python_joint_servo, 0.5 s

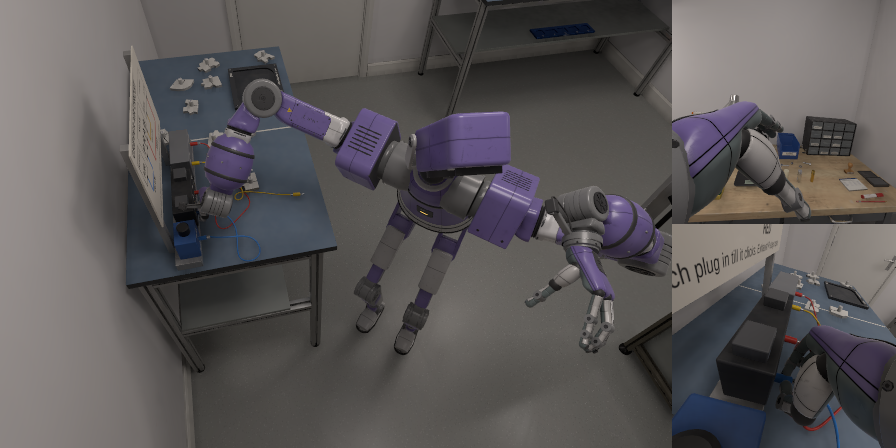R joints 2 124 -8 101 -94 77 -8, 374 -581 55, 20 -27 -94, -80 -60 0, 0, tips 15 37 106, 19 56 108, 6 45 63, -10 43 55. L joints 49 99 39 133 70 -89 101, 417 341 454, 77 -17 -62, -50 -76 -41, 96, tips 15 12 123, 21 -106 124, 4 -106 125, -13 -107 122. Torso joints 370. Base. Camera 899 146 1172, -52 -27 -81, -51 86 4
right.servo_j([0.027, 2.165, -0.148, 1.766, -1.639, 1.343, -0.138])
right.gripper.move(0.000)
right.move_thumb(0.015, 0.037, 0.106)
right.move_index(0.019, 0.056, 0.108)
right.move_middle(0.006, 0.045, 0.063)
right.move_ring(-0.010, 0.043, 0.055)
left.servo_j([0.864, 1.719, 0.686, 2.319, 1.214, -1.554, 1.763])
left.gripper.move(0.096)
left.move_thumb(0.015, 0.012, 0.123)
left.move_index(0.021, -0.106, 0.124)
left.move_middle(0.004, -0.106, 0.125)
left.move_ring(-0.013, -0.107, 0.122)
torso.move(0.370)
base.move(0.000, 0.000, 0.000)

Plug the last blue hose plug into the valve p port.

right.servo_j([0.035, 2.165, -0.155, 1.779, -1.640, 1.345, -0.130])
right.gripper.move(0.003)
right.move_thumb(0.015, 0.033, 0.106)
right.move_index(0.019, 0.058, 0.109)
right.move_middle(0.006, 0.045, 0.064)
right.move_ring(-0.010, 0.042, 0.056)
